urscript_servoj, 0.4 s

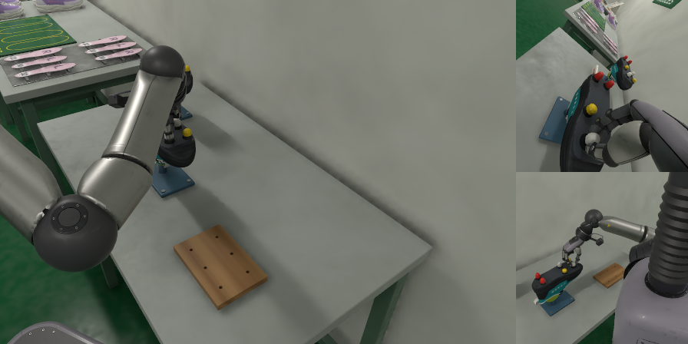R joints 144 116 48 126 88 74 163, 372 -302 190, 1 0 -100, 83 56 0, 11, tips 11 26 105, 21 49 106, 6 49 105, -8 37 47. Torso joints 777. Base. Camera -194 -743 619, 73 31 -61, 40 -92 2
servoj([2.5199, 2.0246, 0.8326, 2.2066, 1.5442, 1.2866, 2.8409])
rq_move(222)
set_thumb([0.011, 0.026, 0.105])
set_index([0.021, 0.049, 0.106])
set_middle([0.006, 0.049, 0.105])
set_ring([-0.008, 0.037, 0.047])
set_torso([0.777])
set_base([0.000, 0.000, 0.0000])

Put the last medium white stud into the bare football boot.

servoj([2.6091, 1.6962, 0.5797, 1.8800, 2.0785, 1.4144, 1.9123])
rq_move(171)
set_thumb([0.013, 0.020, 0.105])
set_index([0.021, 0.059, 0.106])
set_middle([0.006, 0.060, 0.105])
set_ring([-0.008, 0.035, 0.050])
set_base([0.000, 0.000, 0.0002])
